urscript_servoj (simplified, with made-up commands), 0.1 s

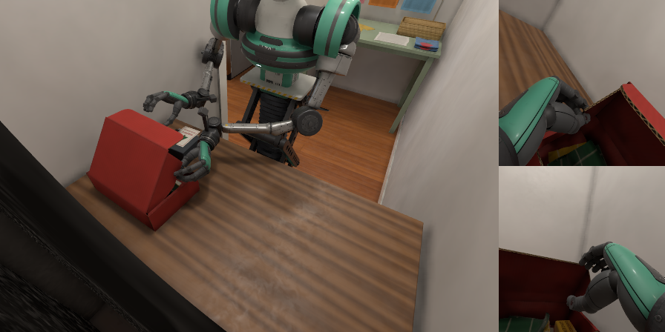R joints -22 35 -17 123 -95 -42 135, 450 -219 205, 94 12 -33, 35 -35 87, 60, tips 15 9 124, 21 84 125, 4 84 125, -12 85 121, -28 87 109. L joints 28 3 -58 79 -58 -72 169, 575 -26 143, 91 -35 -20, -36 -93 -1, 0, tips 15 -40 124, 22 -53 126, 3 -52 124, -11 -48 120, -27 -50 109. Torso joints 330. Base. Camera 912 417 694, -62 -36 -70, -53 85 4
right: servoj([-0.3834, 0.6024, -0.3042, 2.1489, -1.6649, -0.7291, 2.3574])
right: rq_move(95)
right: set_thumb([0.015, 0.009, 0.124])
right: set_index([0.021, 0.084, 0.125])
right: set_middle([0.004, 0.084, 0.125])
right: set_ring([-0.012, 0.085, 0.121])
right: set_little([-0.028, 0.087, 0.109])
left: servoj([0.4835, 0.0473, -1.0175, 1.3745, -1.0089, -1.2648, 2.9540])
left: rq_move(255)
left: set_thumb([0.015, -0.040, 0.124])
left: set_index([0.022, -0.053, 0.126])
left: set_middle([0.003, -0.052, 0.124])
left: set_ring([-0.011, -0.048, 0.120])
left: set_little([-0.027, -0.050, 0.109])
set_torso([0.330])
set_base([0.000, 0.000, 0.0000])

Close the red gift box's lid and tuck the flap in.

right: servoj([-0.3598, 0.6098, -0.3108, 2.2006, -1.6600, -0.6804, 2.1997])
right: rq_move(96)
right: set_middle([0.004, 0.085, 0.125])
right: set_little([-0.027, 0.087, 0.109])
left: servoj([0.4844, 0.0475, -1.0185, 1.3726, -1.0076, -1.2606, 2.9540])
left: set_thumb([0.017, -0.068, 0.111])
left: set_index([0.019, -0.035, 0.117])
left: set_middle([0.004, -0.044, 0.120])
left: set_little([-0.027, -0.051, 0.109])
